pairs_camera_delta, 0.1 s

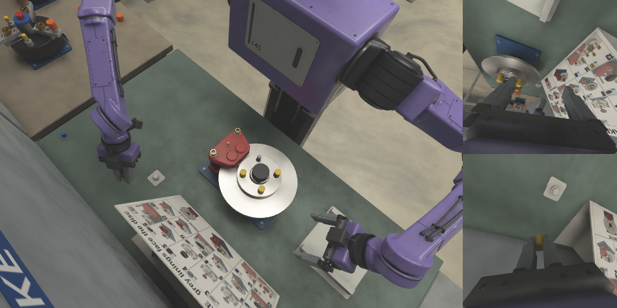R -304 65 808, -11 72 69, 98 19 -4, 18. L 186 198 680, -59 3 81, -51 76 -40, 94. Base. Camera 888, 5 -44 -90

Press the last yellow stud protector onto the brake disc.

R: position x=+20 y=-48 z=-17 rotation rx=+0.1 ry=+0.2 rz=-0.7 grip=-18 | L: position x=+0 y=+0 z=+0 rotation rx=-0.1 ry=+0.0 rz=+0.0 | base forward=+0 left=+0 turn_left=+0.0
